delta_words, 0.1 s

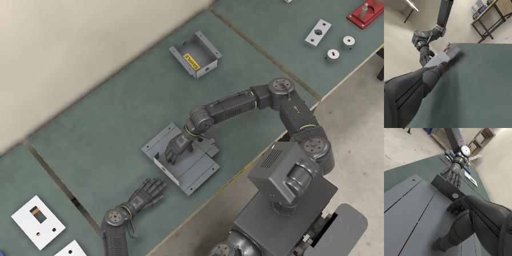R -61 1585 704, -1 100 0, -82 -1 -57, 71, tips 12 -3 105, 18 79 106, 3 82 105, -10 81 102, -24 82 89. L -171 1630 549, 24 92 32, -60 40 -69, 25, tips 46 -87 62, 23 -121 81, 4 -129 85, -15 -122 82, -34 -103 71. Base. Camera 2469, -1 89 46, 100 1 0

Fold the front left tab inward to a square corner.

R right 2 down 16 away 2 tipright 1 close 15t500508501i500497500m500497501r500500500l500500500 L right 42 down 2 near 46 ccw 1t501500500i500499498m500500499 B500500500
